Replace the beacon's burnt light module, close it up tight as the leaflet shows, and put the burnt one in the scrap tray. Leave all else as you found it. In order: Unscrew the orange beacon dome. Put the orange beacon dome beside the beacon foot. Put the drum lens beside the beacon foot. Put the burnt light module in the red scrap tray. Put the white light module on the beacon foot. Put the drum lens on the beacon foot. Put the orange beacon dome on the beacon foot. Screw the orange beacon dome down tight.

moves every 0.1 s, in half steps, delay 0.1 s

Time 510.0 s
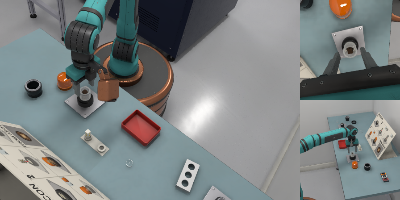C552 R474696404499600500562500579055

R503534502498500499497
R503530502498500499497
R502522504500500500497
R502512504
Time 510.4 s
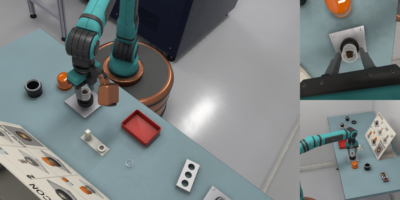C552 R474702404500600500562500578049

hold
hold
R501498503500500500497
hold
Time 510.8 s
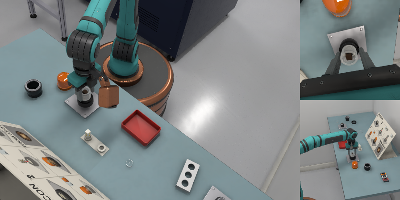C552 R474703404500600500562500578048

R501498503500500500497
hold
R501496503500500500497
hold
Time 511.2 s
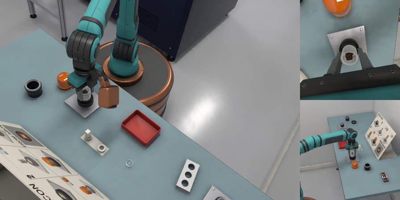C552 R474704404500600500562500578042

R501498503500500500497
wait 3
R501492503
R501486503
R501472503
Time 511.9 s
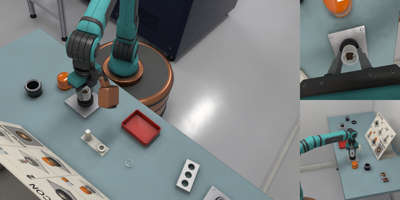C552 R474703404500600500562500579040

R501462503
R499448502
R499436502
R497426498
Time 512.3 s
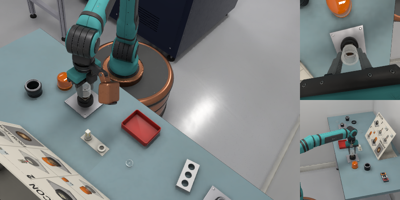C552 R474697404500600500562500579040

R491422492
R479436474
R465458458
R456480443
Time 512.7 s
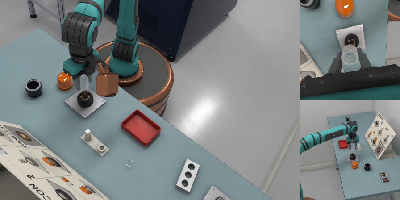C552 R472686401500600500562500579040

R450492434
R449500433
R449506435
R454522443
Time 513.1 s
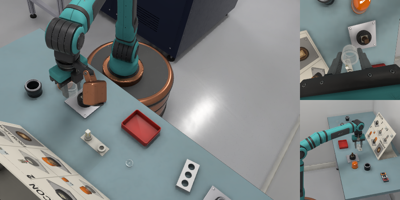C552 R464685391500600500562500578040

R458540451
R469560467
R480572482
R491576492
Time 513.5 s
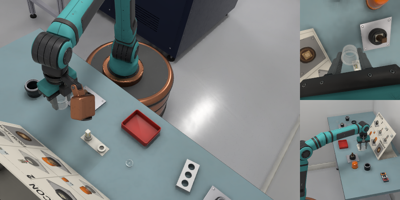C552 R458692383500600500562500578040

R497570498
R500562500
R502550501
R502538501
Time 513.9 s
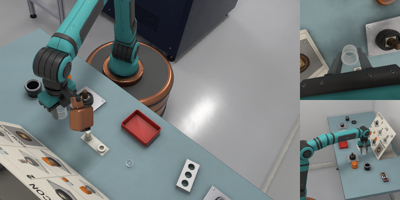C552 R457704382500600500562500578040

R501524503
R501512503
hold
hold
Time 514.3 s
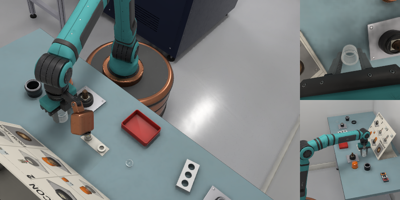C552 R457709382500600500562500578040

hold
R499500502
R499502502
R501506503
R501506506
R501506506
